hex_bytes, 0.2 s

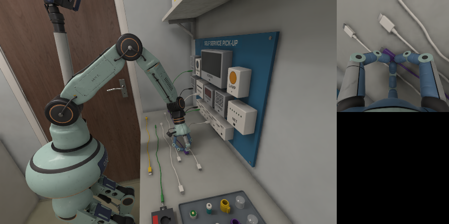R 41 535 657, 12 92 -37, -27 39 88, 11, tips 0 -15 131, 11 7 132, -11 6 133. Base. Camera 539, -4 42 91, 100 9 0

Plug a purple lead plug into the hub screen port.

800800800800800800FFF8008217FF7DF7F47F781F7F47F5800800800
